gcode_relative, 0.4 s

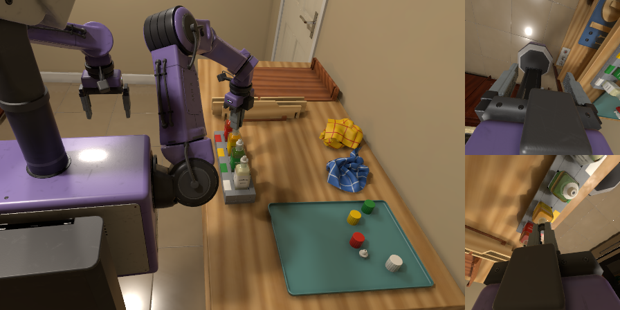R 460 -426 165, 0 0 -100, -67 74 0, 11. L 421 -41 249, 0 0 -100, 0 -100 0, 94. Base. Camera -415 -202 801, 74 -19 -65, -18 -98 8

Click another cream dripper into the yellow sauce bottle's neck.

T1 G91 G1 X-0.1 Y0.1 Z-4.3 A0.0 B0.0 C0.0 S0.0
